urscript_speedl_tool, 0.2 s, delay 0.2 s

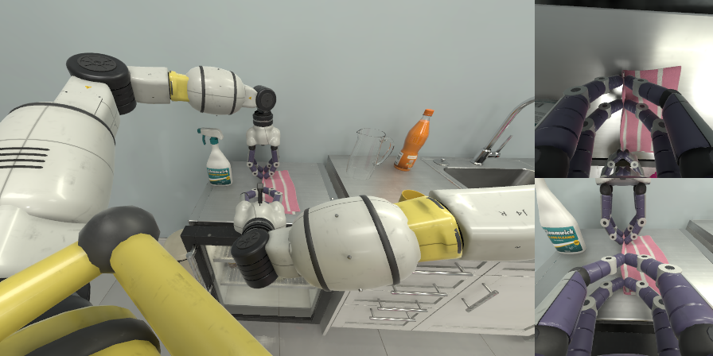R -20 466 533, 1 34 94, 100 0 -1, 0, tips 29 -8 235, 29 11 236, -29 11 235, -29 -11 235. L -19 488 759, 0 100 0, 100 0 -1, 0, tips 30 11 235, 29 -14 235, -29 -13 235, -29 12 235. Camera 1401, 0 57 82, 100 0 0

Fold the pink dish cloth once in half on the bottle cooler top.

speedl(in_tool([0.043, 0.000, -0.018, 0.00, 0.00, 0.00]), a=5) # right
rq_move(147) # right
set_thumb([0.000, -0.115, 0.002]) # right
set_index([0.000, 0.132, 0.006]) # right
set_middle([0.000, 0.134, 0.008]) # right
set_ring([0.000, -0.133, 0.008]) # right
speedl(in_tool([0.000, -0.001, -0.043, 0.00, 0.11, 0.00]), a=5) # left
rq_move(149) # left
set_thumb([0.000, 0.087, 0.001]) # left
set_index([0.000, -0.126, 0.003]) # left
set_middle([0.000, -0.121, 0.007]) # left
set_ring([0.000, 0.117, 0.007]) # left
